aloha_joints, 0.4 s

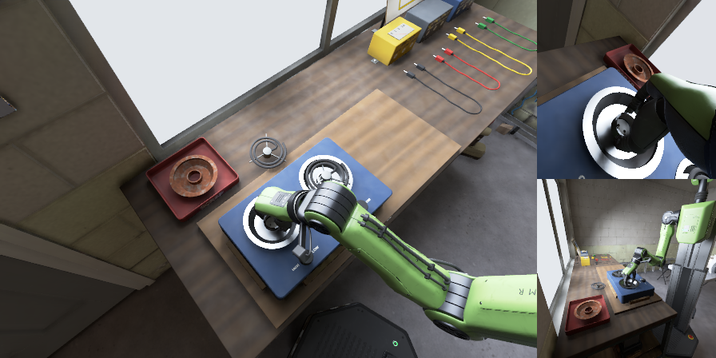R joints 3 2 116 -82 3, 484 -167 91, 0 0 -100, 100 -4 0, 22, tips 15 22 124, 15 72 125, 6 45 63, -10 43 56. Torso joints 792. Base. Camera 372 13 696, 26 -40 -88, -85 -52 -2
[0.048, 0.032, 2.019, -1.423, 0.054, 0.22, 0.015, 0.022, 0.124, 0.015, 0.072, 0.125, 0.006, 0.045, 0.063, -0.010, 0.043, 0.056, 0.792, 0.000, 0.000, 0.000]

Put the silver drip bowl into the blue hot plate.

[0.038, 0.030, 2.000, -1.393, 0.053, 0.07, 0.016, 0.038, 0.120, 0.017, 0.056, 0.122, 0.006, 0.044, 0.063, -0.010, 0.043, 0.056, 0.792, 0.000, 0.000, 0.000]
